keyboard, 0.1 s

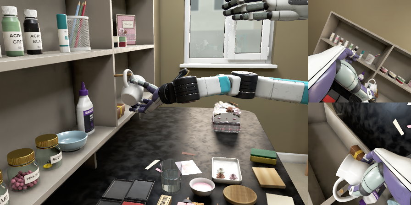R -75 174 886, -88 -29 39, -6 86 51, 63, tips 16 8 122, 21 85 123, 4 87 123, -13 85 120, -28 95 102. L 214 -64 643, -54 25 81, 84 26 48, 93, tips 15 10 122, 21 -103 119, 4 -105 123, -13 -106 119, -28 -101 98. Camera 482, 0 24 97, 100 2 0

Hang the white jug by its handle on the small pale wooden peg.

R> a6 f1 w1 x14
